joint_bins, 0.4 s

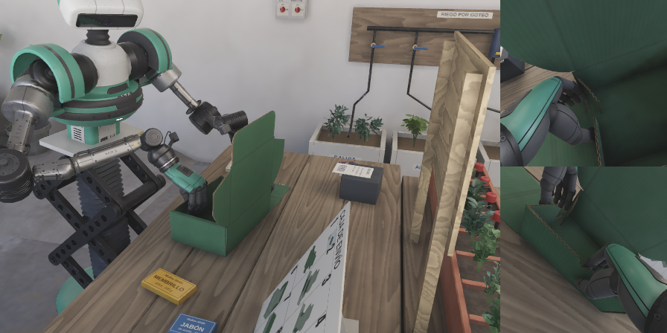R joints 41 54 -55 128 28 -74 55, 445 -134 824, 1 0 -100, 98 18 1, 0, tips 16 40 124, 21 52 126, 6 50 125, -12 46 121, -28 48 110. L joints 41 21 -43 99 27 -74 55, 542 8 824, -9 -36 -93, -99 -2 10, 56, tips 14 -11 124, 21 -82 126, 4 -83 125, -13 -84 122, -27 -85 109. Torso joints 231. Base. Camera 1022 -994 1406, -39 82 -41, 90 43 0

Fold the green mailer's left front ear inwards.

128 128 128 129 128 128 128 0 128 128 128 128 128 128 128 128 128 128 128 128 128 128 128 130 117 121 127 118 119 148 147 129 128 129 128 128 128 128 128 128 128 128 128 128 128 128 127 128 128 128
